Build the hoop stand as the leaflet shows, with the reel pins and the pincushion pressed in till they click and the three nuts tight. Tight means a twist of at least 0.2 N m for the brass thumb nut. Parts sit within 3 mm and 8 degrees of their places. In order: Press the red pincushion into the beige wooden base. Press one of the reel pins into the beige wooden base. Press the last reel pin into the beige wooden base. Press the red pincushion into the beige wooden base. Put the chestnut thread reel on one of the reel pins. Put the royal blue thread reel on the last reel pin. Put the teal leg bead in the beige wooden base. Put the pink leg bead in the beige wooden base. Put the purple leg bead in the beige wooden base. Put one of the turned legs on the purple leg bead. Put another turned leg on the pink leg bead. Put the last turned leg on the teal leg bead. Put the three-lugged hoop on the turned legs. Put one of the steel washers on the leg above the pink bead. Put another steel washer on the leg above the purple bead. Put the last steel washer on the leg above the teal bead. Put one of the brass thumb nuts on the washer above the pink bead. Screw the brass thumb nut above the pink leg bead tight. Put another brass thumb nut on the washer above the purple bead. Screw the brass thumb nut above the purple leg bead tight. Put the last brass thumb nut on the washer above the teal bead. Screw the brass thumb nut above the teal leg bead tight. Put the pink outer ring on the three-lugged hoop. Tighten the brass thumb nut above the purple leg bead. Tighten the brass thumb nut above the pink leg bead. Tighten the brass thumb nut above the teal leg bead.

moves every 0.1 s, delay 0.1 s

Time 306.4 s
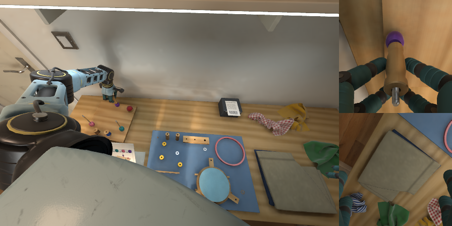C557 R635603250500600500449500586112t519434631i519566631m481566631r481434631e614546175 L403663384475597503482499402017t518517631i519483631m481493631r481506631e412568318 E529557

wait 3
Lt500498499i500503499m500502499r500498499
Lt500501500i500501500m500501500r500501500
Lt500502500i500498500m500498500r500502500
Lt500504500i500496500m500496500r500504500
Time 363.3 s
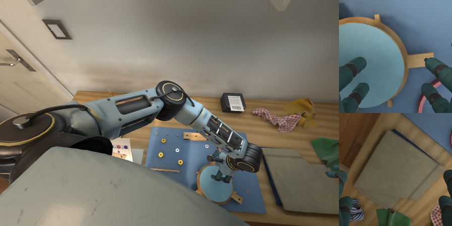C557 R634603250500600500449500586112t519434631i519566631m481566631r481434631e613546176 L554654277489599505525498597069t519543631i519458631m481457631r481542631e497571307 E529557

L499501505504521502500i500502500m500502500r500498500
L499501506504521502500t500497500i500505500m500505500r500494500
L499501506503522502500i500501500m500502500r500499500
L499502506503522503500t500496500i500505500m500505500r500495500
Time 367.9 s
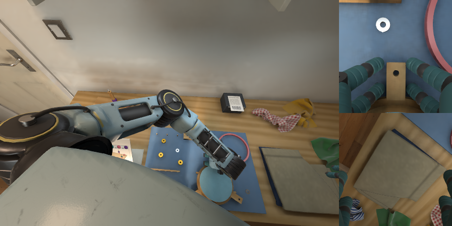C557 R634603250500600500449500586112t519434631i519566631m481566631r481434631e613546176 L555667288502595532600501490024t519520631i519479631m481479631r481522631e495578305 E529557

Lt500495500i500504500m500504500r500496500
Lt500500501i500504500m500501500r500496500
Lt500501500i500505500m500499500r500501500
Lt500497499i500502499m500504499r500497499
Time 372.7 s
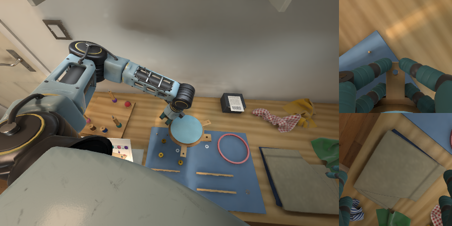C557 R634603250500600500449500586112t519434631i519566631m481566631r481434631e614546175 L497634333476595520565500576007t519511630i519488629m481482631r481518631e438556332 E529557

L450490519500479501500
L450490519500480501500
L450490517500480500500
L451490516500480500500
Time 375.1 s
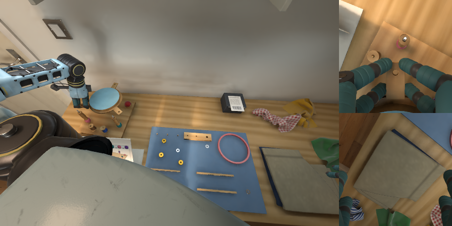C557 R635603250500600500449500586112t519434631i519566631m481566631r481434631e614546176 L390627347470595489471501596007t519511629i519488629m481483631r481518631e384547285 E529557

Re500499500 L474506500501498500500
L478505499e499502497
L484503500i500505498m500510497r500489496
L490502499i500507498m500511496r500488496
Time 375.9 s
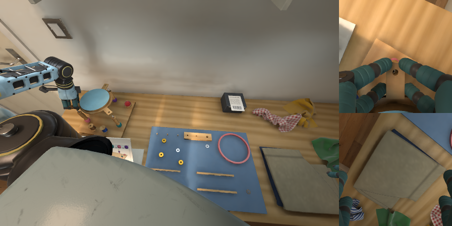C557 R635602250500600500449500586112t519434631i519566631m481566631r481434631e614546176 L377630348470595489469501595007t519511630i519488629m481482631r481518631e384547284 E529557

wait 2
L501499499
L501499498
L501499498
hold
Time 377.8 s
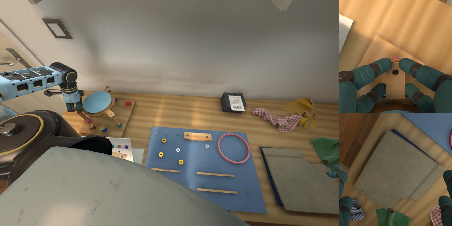C557 R635602250500600500449500586112t519434631i519566631m481566631r481434631e614546176 L379635347470595491469499595007t519511630i519488629m481482631r481518631e384547284 E529557

hold
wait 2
L499499499
L498500499
L498501499
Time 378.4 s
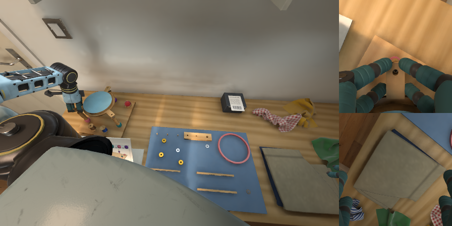C557 R635602250500600500449500586112t519434631i519566631m481566631r481434631e614546176 L378635347470595491469499595007t519511630i519488629m481482631r481518631e384547285 E529557

L499502499
L499502499
L499502499
L499502499
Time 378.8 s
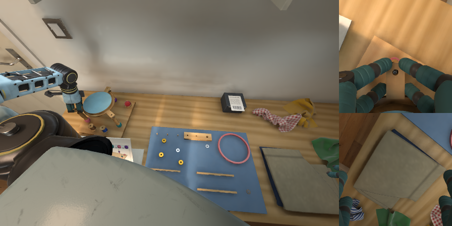C557 R635602250500600500449500586112t519434631i519566631m481566631r481434631e614546176 L378636347470595491469499595007t519511630i519488629m481482631r481518631e384547285 E529557

L499502498
L500502498t500498499m500508498
hold
hold
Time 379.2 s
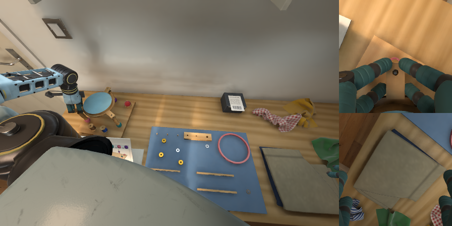C557 R635602250500600500449500586112t519434631i519566631m481566631r481434631e614546176 L378637347470595491469499595007t519511630i519488629m481482631r481518631e384547286 E529557

hold
L500501499
L500503500
L500505500
L500505500
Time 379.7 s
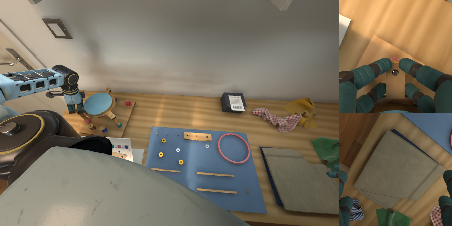C557 R635602250500600500449500586112t519434631i519566631m481566631r481434631e614546176 L378638347470595491469499595007t519511630i519488629m481482631r481518631e385547286 E529557

L500505500
L500504499
L500504499
L500503499
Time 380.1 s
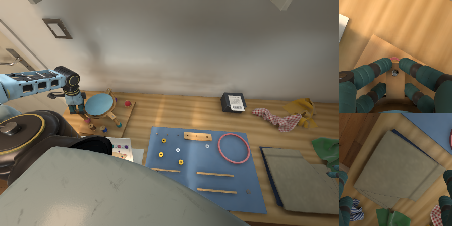C557 R635602250500600500449500586112t519434631i519566631m481566631r481434631e614546176 L378640347470595491469499595007t519511630i519488629m481482631r481518631e385547287 E529557

Lt500497499i500505498m500510497r500491497
Li500506498m500511496r500489496
Lt500495498i500507498m500511496r500488496
hold
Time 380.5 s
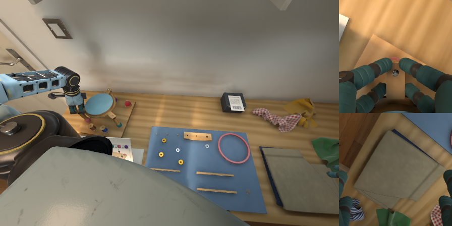C557 R635602250500600500449500586112t519434631i519566631m481566631r481434631e614546176 L378640348469595491469499595007t519511630i519488629m481483631r481518631e385547288 E529557

hold
Lt500498499i500503499m500506498r500494498
Lt499500500i500500499m500500499r500501500
Lt500502500i500498500m500498500r500502500
L500503500t500505500i500495500m500496500r500504500
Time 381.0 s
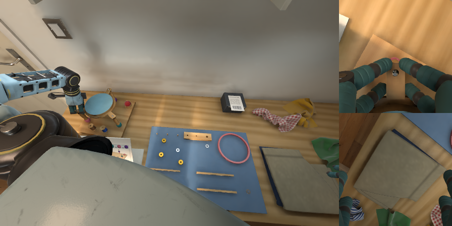C557 R635602250500600500449500586112t519434631i519566631m481566631r481434631e614546176 L378640348469595491469499595007t519512629i519488629m481482631r481519631e385547288 E529557

Lt500513501i500488501m500490500r500510500
Lt500512501i500488502r500509500
Lt500509501i500490502m500495500r500504500
hold
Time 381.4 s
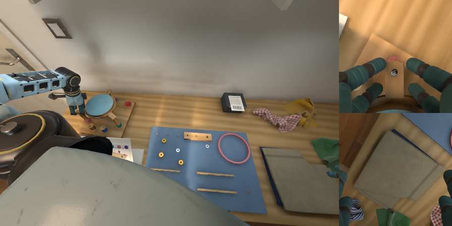C557 R635602250500600500449500586112t519434631i519566631m481566631r481434631e614546176 L378641347470595491469499595027t518522630i519479630m481474631r481527631e385547288 E529557

hold
Lt500501500i500498500
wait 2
L499497498
L499494498
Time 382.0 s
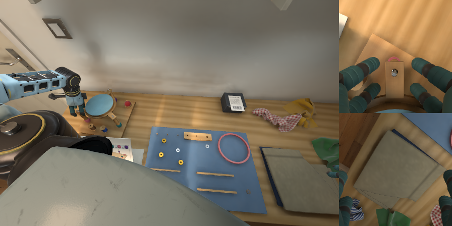C557 R635602250500600500449500586112t519434631i519566631m481566631r481434631e614546176 L378641347470595491469499595037t518527631i519473631m481473631r481527631e385547288 E529557

L500489498
L501485498
L501480498
L502477498t500501500i500499500m500499500r500501500
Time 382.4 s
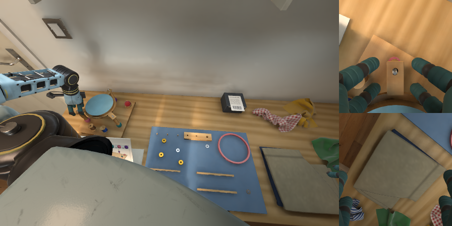C557 R635602250500600500449500586112t519434631i519566631m481566631r481434631e614546176 L378637347470595491469499595037t518527631i519473631m481473631r481527631e385547286 E529557

Re500499500 L507476498e497501489
L514478497t500503500i500498500m500498500r500502500
L524483496i500498500
L533487495t500504500i500496500m500496500r500504500
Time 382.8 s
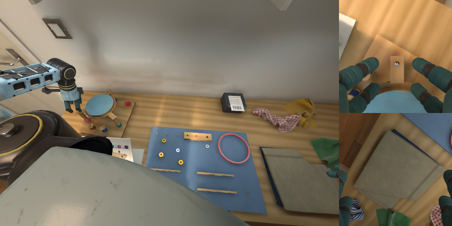C557 R635602250500600500449500586112t519434631i519566631m481566631r481434631e614546176 L381629347470595491469499595040t518528631i519472631m481472631r481528631e384547282 E529557

L541490494m500497500
L547492493t500504500i500495500m500495500r500505500
L551493492m500497500
L552493492t500504500i500495500m500495500r500504500
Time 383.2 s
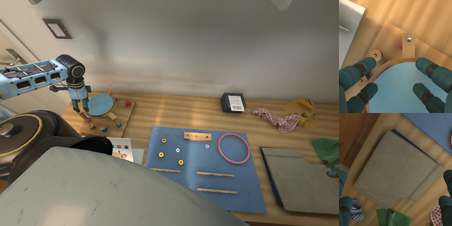C557 R635602250500600500449500586112t519434631i519566631m481566631r481434631e614546176 L394625345469595491469499595048t518532631i519468631m481468631r481532631e384546283 E529557

L551494492i500497500m500497500r500503500
L550494492500499499500t500504500i500496500m500496500r500504500
L549496491500496499500m500497500
L547498490500494498500t500504500i500496500m500496500r500504500
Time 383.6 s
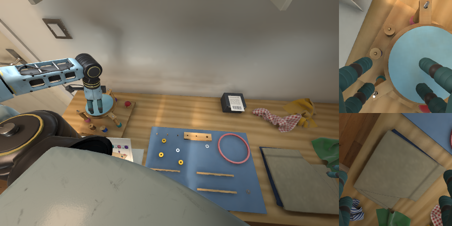C557 R635602250500600500449500586112t519434631i519566631m481566631r481434631e614546176 L413623342469595491469498595056t518536631i519464631m481464631r481536631e386546289 E529557

L543502490501491498500
L540504491502488497500t500503500i500496500m500496500r500504500
L536505492503484497500
L533506492503482496500t500503500i500497500m500496500r500504500
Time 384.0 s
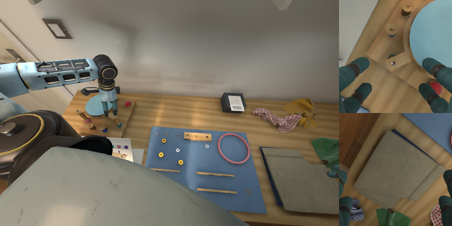C557 R635602250500600500449500586112t519434631i519566631m481566631r481434631e614546176 L429623339472595490459497591063t518540631i519460631m481460631r481539631e389547297 E529557

L531507491504481496500
L530507489504481496500t500503500i500497500m500497500r500503500
L530507489504481496500i500497500
L530506490503481496500t500503500i500496500m500497500r500503500
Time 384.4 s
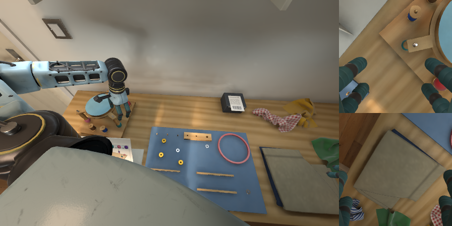C557 R635602250500600500449500586112t519434631i519566631m481566631r481434631e614546176 L441626336478597489439495579069t518543631i519458631m481457631r481543631e392548302 E529557

L530506490503480496500
L530507488503480496500t500503500i500497500m500496500r500504500e510500513
L531507487504481496500e510500513
L531506487504481496500t500503500i500497500m500496500r500504500e511499514
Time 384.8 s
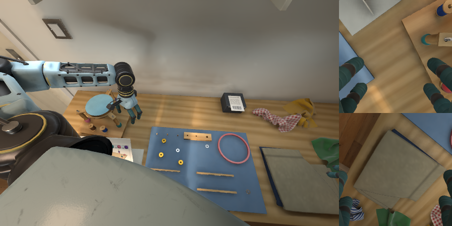C557 R635603250500600500449500586112t519434631i519566631m481566631r481434631e614546176 L452629332485598488421495562076t518546631i519454631m481454631r481546631e396549307 E529557

L531506488504481496500i500497500
L531505489504481496500t500503500i500496500m500497500r500503500
L530506490504481496500
L530507490504481496500t500504500i500496500m500497500r500504500
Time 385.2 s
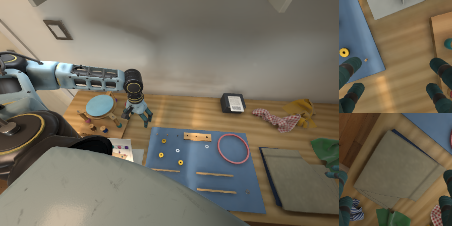C557 R635604250500600500449500586112t519434631i519566631m481566631r481434631e614546176 L464632328491599491409496541082t518549631i519451631m481451631r481549631e400551312 E529557

L530508489503481497500m500497500r500503500
L531510487503482497500t500504500i500496500m500495500r500504500e521504518
L532514485503484497500t500503500r500503500
L533519483503486497500t500505500i500495500m500495500r500505500
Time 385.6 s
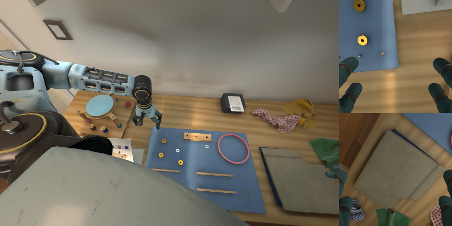C557 R635603250500600500449500586112t519434631i519566631m481566631r481434631e614546176 L475635324497600494402498518090t518553631i519447631m481447631r481553631e406553317 E529557

L534524481503488498500
L535528481502489499500t500505500i500494500m500495500r500506500
L536530480502490499500m500496500
L536531479502490499500t500505500i500495500m500494500r500506500
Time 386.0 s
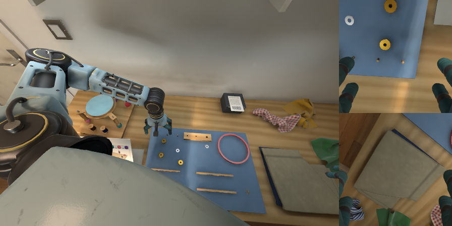C557 R635603250500600500449500586112t519434631i519566631m481566631r481434631e614546176 L487643318499600497400499502101t518559631i519442631m481442631r481558631e418557325 E529557

L536530478502491499500m500496500e545524510
L535528479502492499500t500504500i500496500m500496500r500504500e545523507
L531523482502493499500
L525518484502494499500t500502500i500498500m500498500r500502500
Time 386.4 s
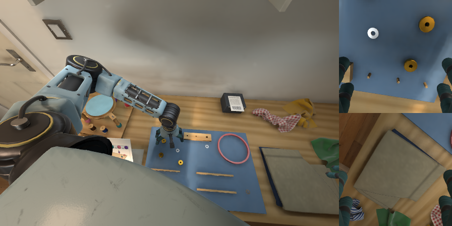C557 R635603250500600500449500586112t519434631i519566631m481566631r481434631e614546175 L500654310499600499401499490112t518564631i519436631m481436631r481564631e435566329 E529557

L517512489501495499500i500499500
L511508493501497499500
L505504497
hold
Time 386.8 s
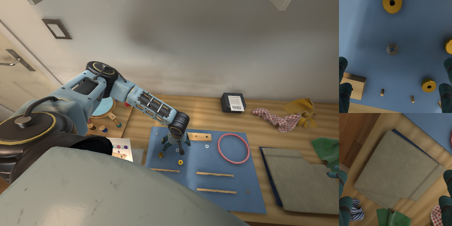C557 R634603250500600500449500586112t519434631i519566631m481566631r481434631e613546175 L508659306499600500401499483112t518566631i519434631m481434631r481566631e443571328 E529557

hold
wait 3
L498500500
L497500500
hold
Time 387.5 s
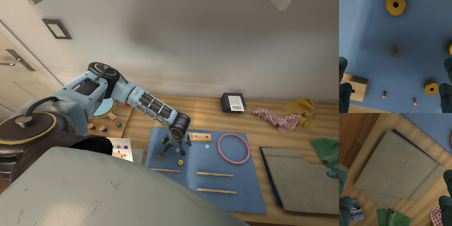C557 R634603250500600500449500586112t519434631i519566631m481566631r481434631e614546175 L509659305500600501401500483112t518566631i519434631m481434631r481566631e444571328 E529557

hold
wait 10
L500501500t500494500i500506500m500506500r500494500
L500502500t500487500i500512500m500512500r500488500
L500504500t500488500i500512500m500512500
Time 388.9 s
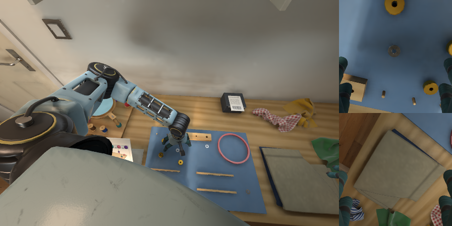C557 R635603250500600500449500586112t519434631i519566631m481566631r481434631e614546175 L508659306500600501401500483112t518565631i519435631m481435631r481565631e444571328 E529557

L500506500t500488500i500511500m500511500r500490500
L500509499t500488498i500511500m500511500r500490500
L501511499t500488493i500511496m500511497r500489499
L500513500t500486486i500511491m500511492r500490495
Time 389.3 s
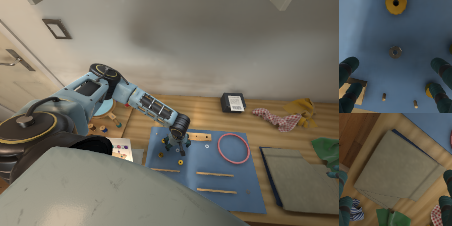C557 R635603250500600500449500586112t519434631i519566631m481566631r481434631e614546175 L509662306500600501401500483082t518548631i519450631m481450632r481552632e445572328 E529557

L499515500t500485484i500515484m500514485r500489488
L497516500t500488487i500515484m500515484r500484483
L498515499t500491491i500512487m500512486r500486484
L499514499t500497496i500509491m500509490r500490488
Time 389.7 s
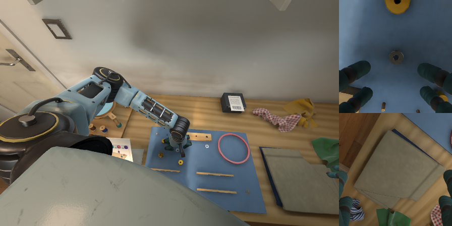C557 R634603250500600500449500586112t519434631i519566631m481566631r481434631e614546175 L509667306500600501401500483045t519529614i519467618m481467619r481536622e446575327 E529557

L499513499t500498498i500503497m500503496r500493493
L499510499t500498499i500502497m500502497r500498497
L499508499t500500499i500499500m500499500r500499500
Lt500498499i500503498m500503498r500497499
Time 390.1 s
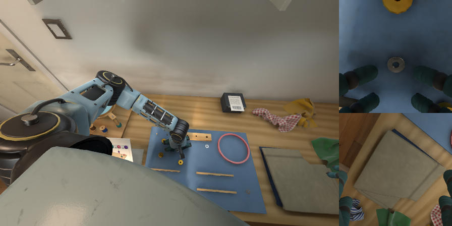C557 R634603250500600500449500586112t519434631i519566631m481566631r481434631e614546175 L509672306500600501401500483034t519525609i519475610m481474610r481525610e447577326 E529557

Lt500499500i500502499m500502499r500498499
Lt500498500i500503499m500503499r500498499
Lt500500501i500501500m500501500
hold
L499500500t500501500i500499500
L499502500
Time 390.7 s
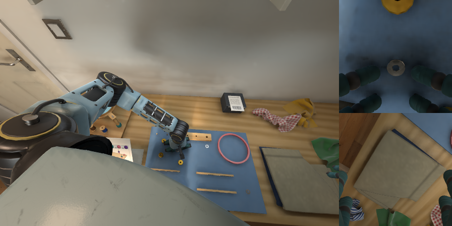C557 R634603250500600500449500586112t519434631i519566631m481566631r481434631e614546175 L509673305500600501401500483030t519523610i519477609m481477609r481523609e447578325 E529557

L499503501
L499504500
L499504500
hold
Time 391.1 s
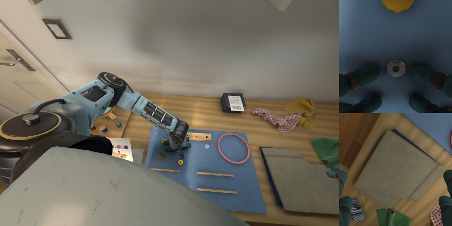C557 R635603250500600500449500586112t519434631i519566631m481566631r481434631e614546176 L509674306500600501401500483031t519524609i519476609m481477609r481523609e447578325 E529557

Lr500501500
hold
Li500500501m500499501
Lr500500501
Lt500495501i500504501m500504501r500496501
hold
Li500505500m500505500r500495500
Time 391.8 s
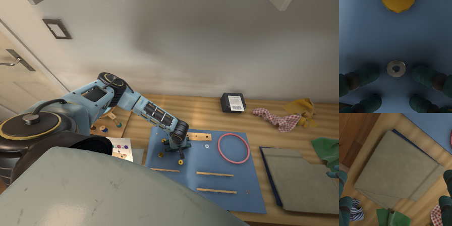C557 R635603250500600500449500586112t519434631i519566631m481566631r481434631e614546176 L509674306500600501401500483030t519523609i519477609m481477609r481523609e448578325 E529557

Lt500495500i500505500m500505500r500495500
Lt500495500i500505500m500505500r500495500
Lt500495500i500505500m500505500r500495500
Lt500495500i500505500m500505500r500495500
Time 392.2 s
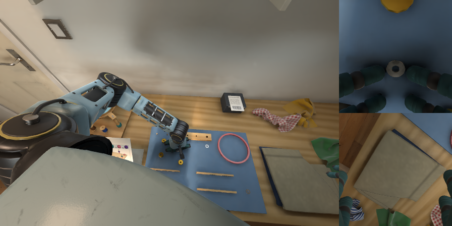C557 R635603250500600500449500586112t519434631i519566631m481566631r481434631e614546176 L509674306500600501401500483019t519517609i519482609m481483609r481518609e448578325 E529557

Lt500495500i500505500m500505500r500496500
Li500504501m500504501r500496501
Lt500496501i500504501m500504501r500496501
Lt500501501i500500501m500505501r500496501
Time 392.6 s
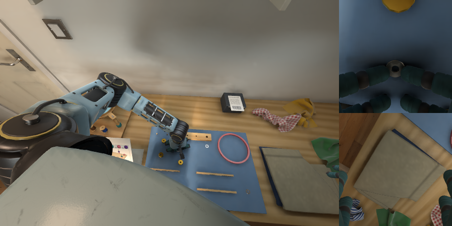C557 R635603250500600500449500586112t519434631i519566631m481566631r481434631e614546176 L509674306500600501401500483010t519512609i519487608m481488609r481513609e447578325 E529557

Lm500505500r500495500
Lt500501500m500505500r500495500
Lm500504500r500495500
Lt500498500i500502499m500501499r500499499
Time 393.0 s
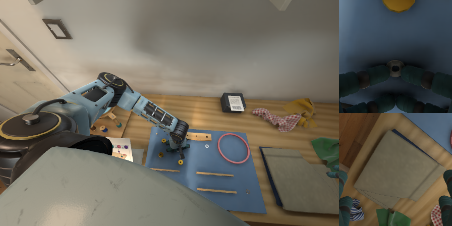C557 R635603250500600500449500586112t519434631i519566631m481566631r481434631e614546176 L509674306500600501401500483010t519513609i519487609m481493609r481508609e447578325 E529557

Lt500497498i500504497m500503497r500498497
hold
L499500500t500497499i500505498
L499496499
L499492499
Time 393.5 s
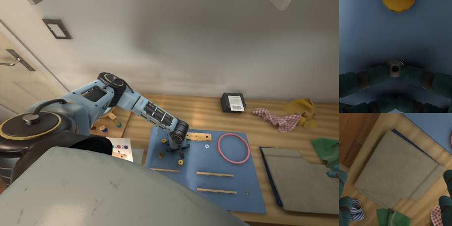C557 R635603250500600500449500586112t519434631i519566631m481566631r481434631e614546176 L509674306500600500401500483009t519512609i519487608m481494608r481507608e447578325 E529557

L499490499e501493503
L499489499
L499489499
L499492500
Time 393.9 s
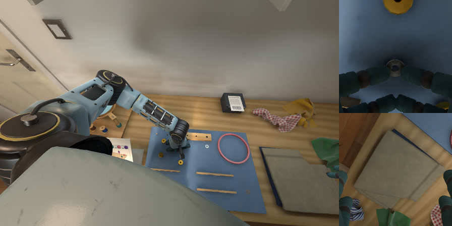C557 R634603250500600500449500586112t519434631i519566631m481566631r481434631e614546176 L509671305500600501401500483009t519512609i519487609m481494608r481507608e447577326 E529557

hold
hold
hold
L498497500
L497493502
